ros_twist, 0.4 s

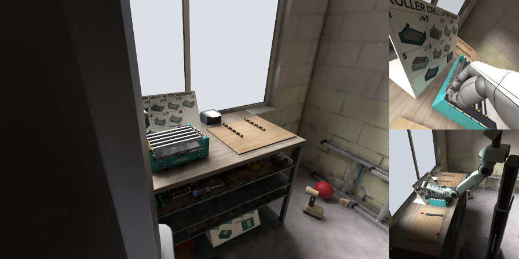R 738 -13 149, 1 0 -100, 27 -96 0, 0, tips 20 51 147, 30 60 149, 9 59 149, -14 52 67. Base. Camera -275 -129 633, 88 -16 -44, -18 -98 -1

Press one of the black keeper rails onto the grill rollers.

twist: {linear: {x: -0.005, y: 0.000, z: 0.031}, angular: {x: 0.00, y: 0.00, z: 0.00}}
gripper: {position: 0.033}
thumb: {thumb_x: -0.006, thumb_y: -0.105, thumb_z: 0.024}
index: {index_x: 0.008, index_y: 0.079, index_z: 0.010}
middle: {middle_x: 0.004, middle_y: 0.076, middle_z: 0.014}
ring: {ring_x: 0.000, ring_y: -0.005, ring_z: 0.025}
cmd_vel: {linear: {x: 0.000, y: 0.000}, angular: {z: 0.000}}
